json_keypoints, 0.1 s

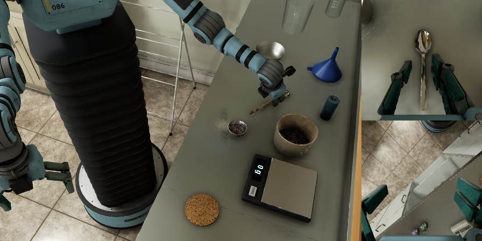R 553 -212 258, 0 0 -100, 0 100 0, 120. L 353 575 48, -26 43 -86, 96 16 -21, 39. Camera 982 -52 915, -59 24 -77, 40 92 -1
{"right": {"points": [552.7, -212.5, 377.9, 552.6, -282.4, 257.9, 552.6, -142.5, 257.9]}, "left": {"points": [384.5, 523.5, 151.9, 381.3, 579.5, 41.8, 324.2, 569.9, 54.5]}}

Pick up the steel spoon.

{"right": {"points": [552.8, -212.1, 377.9, 552.7, -282.1, 257.9, 552.7, -142.1, 257.9]}, "left": {"points": [382.0, 525.0, 138.7, 377.1, 581.5, 29.6, 325.0, 573.0, 40.9]}}
